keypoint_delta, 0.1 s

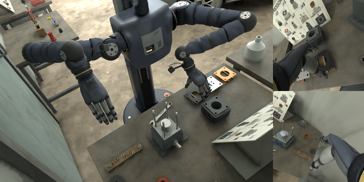R -200 560 444, 0 100 0, 52 0 -85, 96, tips 15 -12 123, 21 106 124, 4 106 125, -13 107 122, -28 104 102. L 178 851 716, -1 100 -1, -65 0 76, 96, tips 16 12 123, 21 -106 124, 4 -106 126, -13 -107 122, -28 -104 103. Base. Camera 894, -12 74 66, 99 16 0

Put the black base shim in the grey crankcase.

R500500500 L500503500t501499500i500500500m500500500r500500500l500499500
